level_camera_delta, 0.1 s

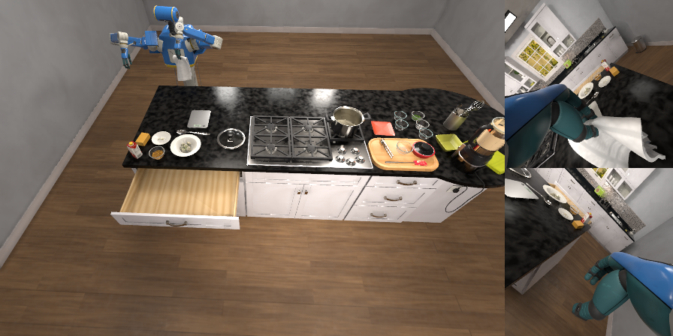R -1081 1173 2038, 0 100 0, -3 0 -100, 50, tips 15 14 124, 21 79 125, 4 79 125. L -622 1092 2012, 0 98 -17, 2 17 98, 6, tips 10 -33 125, 21 -51 126, 4 -55 126. Base. Camera 2349, -1 79 61, 100 1 0

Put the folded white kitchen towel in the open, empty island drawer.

R501500500500500500501t500500500m500500500 L502500500500500500494t507484496i499508497m501507498 B499473500
